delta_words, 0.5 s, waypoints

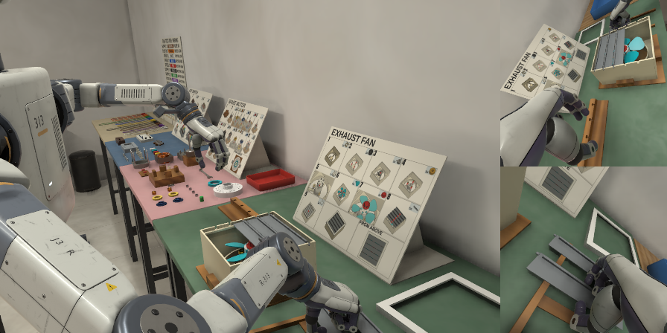R 113 541 672, 4 100 2, 95 -4 31, 17, tips 17 25 106, 17 69 108, 6 44 70, -10 40 62, -21 39 56. L -141 346 1176, 0 100 0, -87 0 50, 42, tips 15 -19 124, 23 -76 125, 6 -75 125, -10 -40 66, -21 -39 59. Base. Camera 1346, -2 29 96, 100 8 0

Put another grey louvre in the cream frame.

R up 10 tipaway 0 close 15t500503499i500497499m500500496r500501497l500501498 L right 0 open 1t500500500i500499500m500500500r500500500l500500500 B500500500
